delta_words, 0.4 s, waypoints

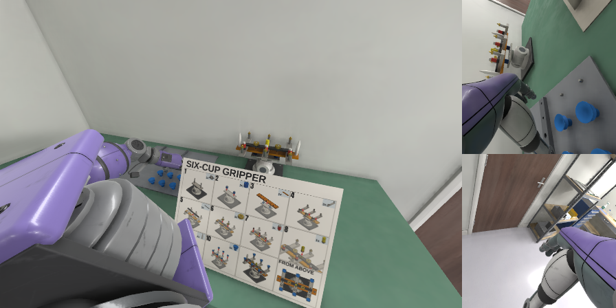R 460 41 -347, 0 100 0, 96 0 29, 96, tips 15 -12 123, 21 106 124, 4 106 125, -13 107 122. L -245 441 575, -1 83 56, -100 2 -5, 71, tips 15 12 123, 15 -106 124, 6 -43 76, -10 -40 66. Base. Head 63 32. Camera 516, 0 52 85, 100 0 0

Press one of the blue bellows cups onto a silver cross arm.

Rt500500500 L close 25t500481501i500515501m500500499r500500500 B500500500 E499500
